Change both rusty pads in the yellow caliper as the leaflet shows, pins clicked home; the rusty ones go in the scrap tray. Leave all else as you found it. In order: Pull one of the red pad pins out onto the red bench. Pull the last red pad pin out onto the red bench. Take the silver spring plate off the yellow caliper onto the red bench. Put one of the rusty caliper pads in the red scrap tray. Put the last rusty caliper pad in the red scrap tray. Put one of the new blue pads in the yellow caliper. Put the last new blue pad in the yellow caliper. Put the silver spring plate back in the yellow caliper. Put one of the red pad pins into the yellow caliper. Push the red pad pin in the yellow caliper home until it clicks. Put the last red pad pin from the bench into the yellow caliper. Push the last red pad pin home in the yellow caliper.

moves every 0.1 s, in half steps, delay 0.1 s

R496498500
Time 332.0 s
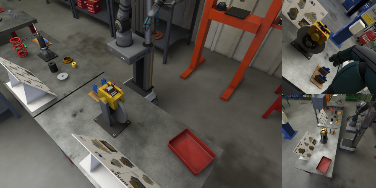C548 R512626506500600500429500429081t513490603i518589604m503589605e471602576

B500503500
B501509501
B503519502
B505529503
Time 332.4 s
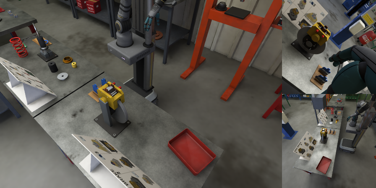C548 R513626505500600500429500429081t513490603i518589604m503589605e472602575

B506538505
B507546506
B508554506
B509560506
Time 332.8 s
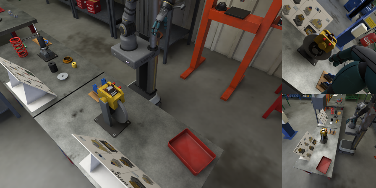C548 R525626491500600500430500428081t513490603i518589604m503589605e482602563

B510564507
B510568508
B510570508
B511571508
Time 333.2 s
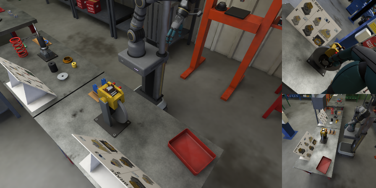C548 R544626470500600500432500427081t513490603i518589604m503589605e498602541

B511570508
B510568508
B509564507
B509559507
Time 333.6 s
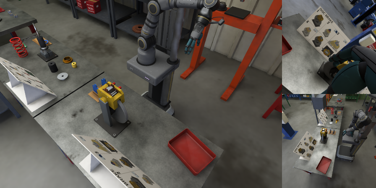C548 R564626448500600500434500425081t513490603i518589604m503589605e517602518

B508553506
B507546505
B506537504
B504528503
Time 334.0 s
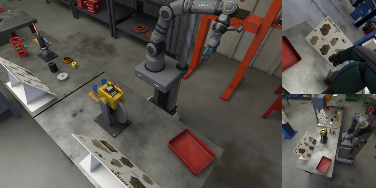C548 R580626432500600500435500424081t513490603i518589604m503589605e533602501

B503519502
hold
hold
hold
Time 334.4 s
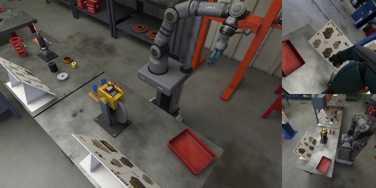C548 R585626427500600500435500424081t513490603i518589604m503589605e538602494

R498500500
hold
hold
hold
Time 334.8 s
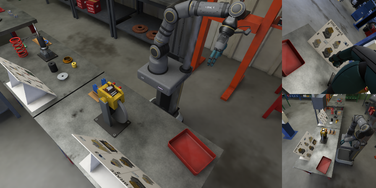C548 R584626427500600500435500424081t513490603i518589604m503589605e538602494

hold
Rm500497500
Ri498500500m500480498
Ri496500500m501457483
Ri496500500m502454463
Ri497500500m501471463
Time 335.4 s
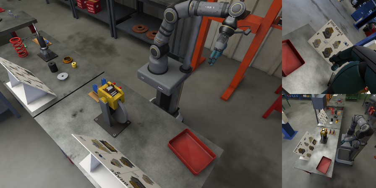C548 R584626427500600500435500424080t513490603i517589604m503576604e538602494

Rm501489478
hold
Rm500499495
R496500498t500501500i500499500m500500496
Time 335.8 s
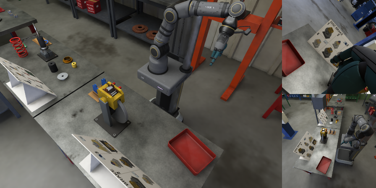C548 R584626428500600500435500424061t513490603i513589604m505537566e538602494

R479506488500508502500t500507501i500494501
R456514476498520504500t500512501i500488501
R428524460499534508500t500515501i500485501
R409530449499542510500t500513500i500487500
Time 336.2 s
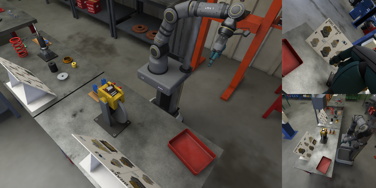C548 R581628426499600500432499427051t513496604i513582605m505537562e538602494

R397536444499546512500t500512500i500488500
R391536447497548514500t500513500i500488500
R388536453497548514500t500503500i500498500
R384536459497548514500t501514498i501487498m500500498
